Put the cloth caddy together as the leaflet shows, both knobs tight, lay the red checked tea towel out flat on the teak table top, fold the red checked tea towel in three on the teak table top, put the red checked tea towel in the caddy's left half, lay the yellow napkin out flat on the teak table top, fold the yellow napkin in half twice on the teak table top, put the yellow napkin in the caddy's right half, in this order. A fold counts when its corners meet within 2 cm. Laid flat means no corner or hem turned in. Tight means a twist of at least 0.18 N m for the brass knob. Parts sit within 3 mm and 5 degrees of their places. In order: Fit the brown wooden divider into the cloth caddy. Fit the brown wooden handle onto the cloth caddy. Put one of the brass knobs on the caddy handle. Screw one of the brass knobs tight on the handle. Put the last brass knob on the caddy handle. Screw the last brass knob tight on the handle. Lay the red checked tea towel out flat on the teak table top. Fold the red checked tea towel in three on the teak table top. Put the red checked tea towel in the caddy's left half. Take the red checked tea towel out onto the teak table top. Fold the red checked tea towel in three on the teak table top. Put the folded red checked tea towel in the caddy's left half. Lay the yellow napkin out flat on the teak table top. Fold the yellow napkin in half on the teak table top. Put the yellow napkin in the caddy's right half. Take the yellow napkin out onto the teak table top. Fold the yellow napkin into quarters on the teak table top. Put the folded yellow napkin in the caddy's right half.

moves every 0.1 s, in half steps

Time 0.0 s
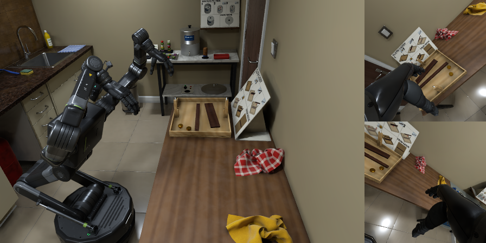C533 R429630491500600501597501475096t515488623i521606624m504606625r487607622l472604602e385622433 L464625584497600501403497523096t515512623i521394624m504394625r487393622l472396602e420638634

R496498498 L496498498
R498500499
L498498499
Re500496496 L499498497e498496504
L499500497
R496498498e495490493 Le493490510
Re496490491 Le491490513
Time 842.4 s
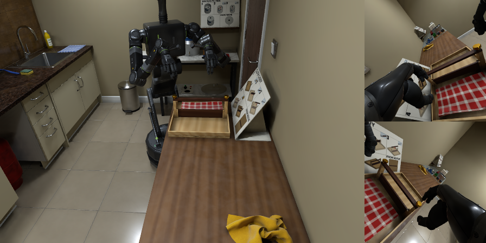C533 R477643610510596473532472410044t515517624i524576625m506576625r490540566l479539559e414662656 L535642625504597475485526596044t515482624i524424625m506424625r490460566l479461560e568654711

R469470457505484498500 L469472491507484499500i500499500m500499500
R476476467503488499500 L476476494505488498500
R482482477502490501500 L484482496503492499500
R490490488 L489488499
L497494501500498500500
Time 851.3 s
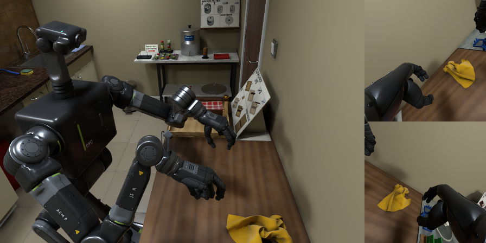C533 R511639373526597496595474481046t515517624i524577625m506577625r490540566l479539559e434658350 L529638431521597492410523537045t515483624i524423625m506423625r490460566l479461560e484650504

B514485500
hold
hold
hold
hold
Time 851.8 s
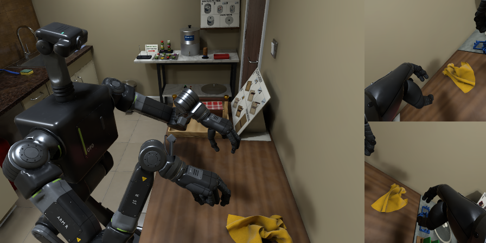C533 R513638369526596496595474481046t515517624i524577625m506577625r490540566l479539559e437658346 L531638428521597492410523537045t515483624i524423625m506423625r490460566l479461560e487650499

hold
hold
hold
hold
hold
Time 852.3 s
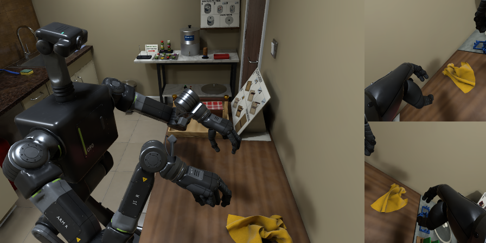C533 R513639369526597496595474481046t515517624i524577625m506577625r490540566l479539559e437658346 L531638427521597492410523537045t515483624i524423625m506423625r490460566l479461560e487650499

hold
hold
R505506498501498498500 L498506495
R514514498499496497500t501500500 L499514488499502497500
R524526497500494496500t501505500i500498500m500497499r500500499 L501524485497504496500t501495500i500502500m500502500r500500499l500500499
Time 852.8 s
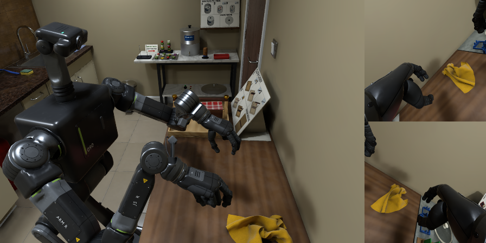C533 R515640369527596496595473482046t515517624i524577625m506577625r490540566l479539559e436659346 L531640426522597492410523537045t515483624i524423625m506423625r490460566l479461560e486651499

R531532496499494493500t500502500m500498500r500501500 L503530481497506494500t500498500r500499500l500501500
R539538495500492491500t500503500i500499500r500501500 L502540479497506494500t500497500
R543540495498490490500t500507499i500497500m500497500r500500498l500500499 L502544474497506494500t500493499i499504499m500504499r500500498l500500499
R546546495499490488500t500500501i500500501m500499500r500499500l500500501 L505548473497506494500t500501500i499500500m500501500r500501500l501500500
R546546495501490489500t500504500i500497500m500497500l501500500 L506548471497506494500t500496500i500503500m500503500r500500499l501499499
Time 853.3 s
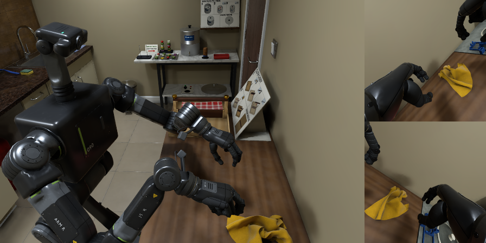C533 R525650368533594498594467489036t515523624i524574625m506574625r490540565l479539559e432663346 L533650420526596488413528541035t515477624i523427625m506427625r490460565l479461559e482657500

R545548492501490489500t500499500l500500501 L506546471497508494500t500501501i501500501m500501501r500500501l500500501
R546544490499490488500t500503499 L506546471497508494500t500499500m500501500
R546546490498490490500t500508499i500496500m500496499r500501498l500500498 L506546471495506493500t500493499i500503500m500504499r500500499l500500499
R546544490498490490500t500502500m500497500r500501501l501500500 L506546471495506493500t500498500i500505500m500504500r500500501l501500500
R545544492501490489500t500502500i500498500m500498500r500501500 L505546473497506494500t500497500i499503500m500502500r500500499
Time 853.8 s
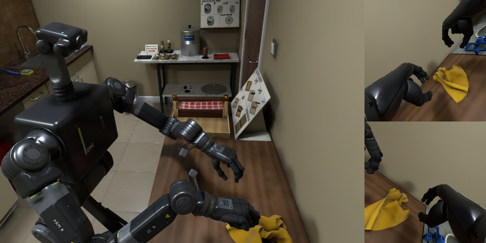C533 R537662365540591501591460497027t515528624i524570625m506569625r490540565l479539558e429666346 L535662413530594483418534545029t515473624i524429625m506430625r490460565l479461559e477663499

R547544493501490489500t500498501i500499500r500500501l500500501 L505546473497506494500t500501501i500502500r500500501l500500501
R547546493499490488500t500501500i500499500 L506546471497506494500t500499500i500502500m500501500
R547546495499490488500t500506499i500496499m500497499r500500498l500500498 L509546471495508493500t500495499i500504499m500504499r500500499l500500499
R547546495499490488500t500499500i500499500m500499500r500500501l500499500 L508548472495508493500t500501500i500501500m500501500r500500501l501500500
R548542494500490491500t500503500i500498500m500498500r499500500l500500499 L507546474495506493500t500496499i500502499m500501499r500500499l500500499
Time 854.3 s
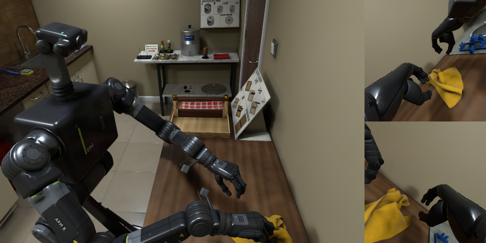C533 R550674364548588505587452505023t515529623i524567625m506567625r490540565l479539558e431665348 L537674405534592479423540549023t515471624i524433625m506433625r490460565l479461559e473668498

R544540494500490491500t500498501i500500501r500500501l500500501 L506542476497506494500t500501501i500501501m500501501r500500501l500500501
R538536493500492491500m501500500 L505538478496506495500t500499500i500501500m500501500e494506495
R528530494499494493500t500506499i500497499m500497499r500500499l500500499 L504530484497504496500t500494499i500503500m500503500r500500498l500500499
R520520497498496495500t500501500i500499500m500500501r500500501l500500501 L501520489497502496500t500501500i500501500m500499500r499500500l501500500
R510508498500498496500t500506499i500496499m500498500r500500499l500500499 L498510495499502497500t500496499i500503499m500502499r500500499l500500499
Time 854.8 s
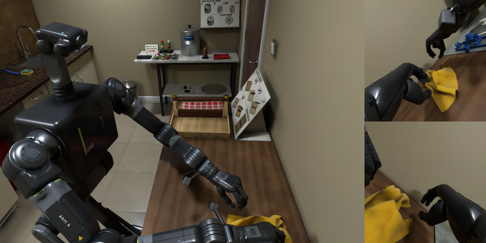C533 R559682362553585508584447511019t515531624i524565625m506566625r490540565l479539559e435661348 L539683400537590475426544551018t515469623i524436625m506435625r490460565l479461559e470670496

Rt500498501i500499501r500500501l500500501 Lt500502501i500500501m500501501r500500501l500500501
Rt500502500i500499500 Lt500498500i500501500m500501500
Rt500497500i500501500m500499500 Lt501494499i499503499m500503499r500499498l500499498
Rt500498500 Lt500501501i500499500m500501500r500500501l501500500
Li500498500m500500501r500500501l500500501
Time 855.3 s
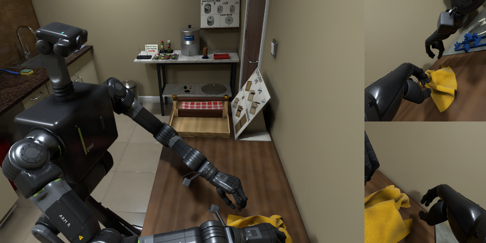C533 R560683362554584508583446511019t515530624i524564625m507565625r490540566l478539560e436661348 L539683400537590475427545551014t516466623i523438625m506437624r490459565l479460558e470670496

Ll500500501
L499496502t500502500
hold
L499496502
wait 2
R501502503 L500502500
R503506504 L500508500
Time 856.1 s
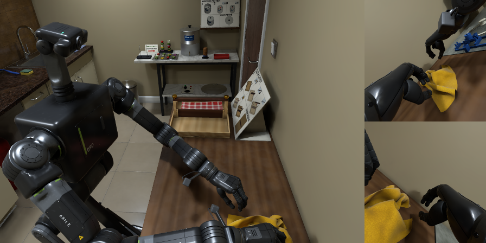C533 R560683362554584508583446511020t515530624i524564625m507564625r490540566l478539560e436661348 L539683400537589475427545551020t515470624i523435625m506436626r490460566l478461559e470670496

R506512505 L498514499
R507518504 L498518499
R507524504 L498522499
R505526503500498500500 L501524498
R505528503 L501526498
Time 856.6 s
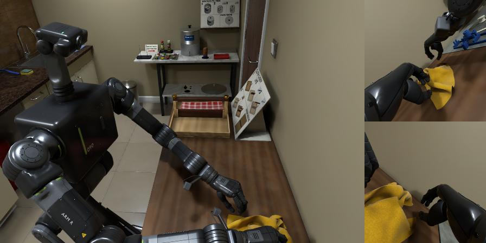C533 R562688363553584509583446511020t515530624i524564625m507564625r490540566l478539560e438660350 L540689400537590475427545551020t515470624i523435625m506436626r490460566l478461559e468671495

R504528502 L501526498499500502500
R501528503 L501526498
R499526502 L501526498
R497526501 L501522498
R496522500 L500520500
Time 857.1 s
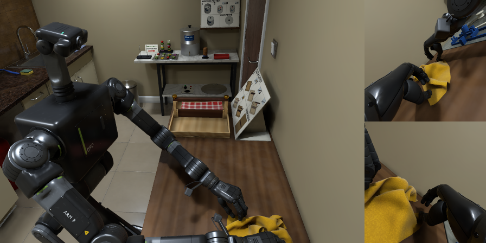C533 R563696363553584509583446512020t515530624i524564625m507564625r490540566l478539560e439659351 L540696399536590475426544551020t515470624i523435625m506436626r490460566l478461559e467673494

R496516500 L498514499
R496510500 L498512499
R498504499
hold
hold
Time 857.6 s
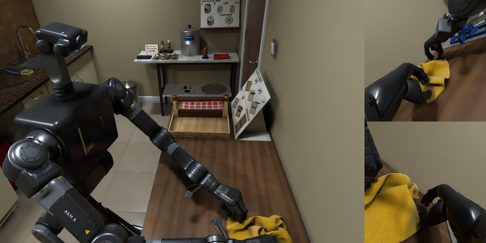C533 R563699363553584509583446512020t515530624i524564625m507564625r490540566l478539560e439659351 L540698399536590474426544551020t515470624i523435625m506436626r490460566l478461559e466674493

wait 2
L500500500
R499500502 L500502500
R499502502 L500502500
R501502503 L502502501t500501500
R499502502t500498501
R499502502 L501502503499500497500t500502501
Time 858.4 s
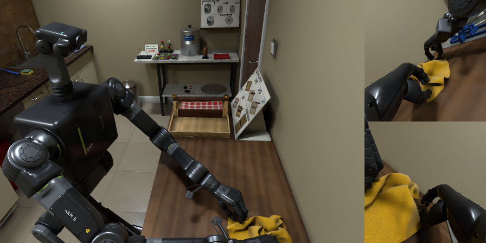C533 R563699363553584509583446512018t515531624i524564625m507564625r490540566l478539560e440658351 L541699398536590474426544551018t515469624i523435625m506436626r490460566l478461559e466673493

R496502503t500497501 L498502504t499503501
R492502503t500496501 L496504507
R487504502t500495501 L495504509t499505501
R486506502 L494504511
R482506504499502502500t500494501 L494504512t499507501
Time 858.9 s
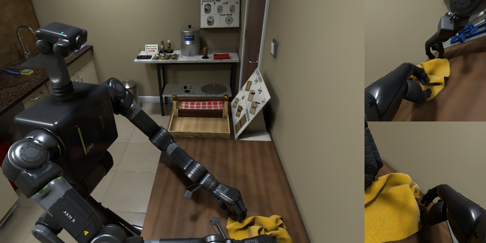C533 R561699364554584509583446511016t515533624i524564625m507564625r490540566l478539560e438660351 L540699400537589474427545551017t516467624i523435625m506436626r490460566l478461559e465674494

R474508507501504503500t500492501 L493506517502498501500
R469510508500506504500 L493506519501496503500t498509502
R464514508500508504500t500490502 L492508520501494503500
R464516508500508504500t500489502 L492510520t498511502
R465518507500506504500t500487503 L493510521502496501500t497512502
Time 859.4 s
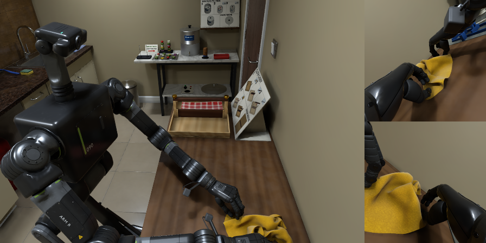C533 R554700365552585506585447507014t515536622i524564625m507564625r490540566l478539560e431669355 L538699404537589475425545549015t516466623i523435625m506436626r490460566l478461559e463675497

R465518507500506504500t500485503 L492510523502496501500t497514502
R465520507499508506500t500483503 L492512523504494502500t497514502
R464522508499508506500t500481504 L493514521t496515502
R464524508499506506500t500479504 L493514521504496502500t496517503
R462526507499506506500t500477504 L492514523502494501500t496518503
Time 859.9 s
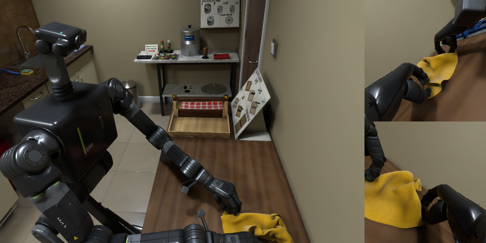C533 R546701367551586503586449502011t515538622i524564625m507564625r490540566l478539560e424676360 L537699408537590477423544546015t516466623i523435625m506436626r490460566l478461559e461676500

R462526507501506507500t500474504 L492514523t495519503
R461528506500508509500t500472504 L492516523503494504500t495520503
R461528506500508509500t500470504 L494518524t495521503
R461530506500506509500t499468504 L492518523504496502500t495522503
R461532506500506509500t499466504 L492518525504496502500
